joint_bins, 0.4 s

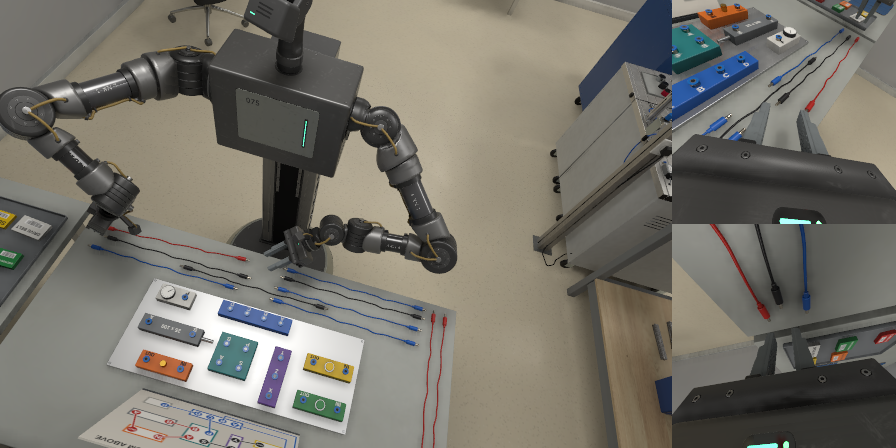R joints 101 37 -140 122 -78 -19 -95, 392 -441 896, 0 -50 -87, 100 0 0, 22. L joints 42 48 -103 136 16 -42 -141, 348 65 899, 46 -72 -53, -85 -53 -1, 39. Torso joints 781. Base. Camera 885 224 1986, -56 0 -83, -24 96 16

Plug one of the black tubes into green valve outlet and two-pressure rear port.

128 128 128 129 128 128 129 51 120 129 130 128 137 131 120 90 128 128 128 128
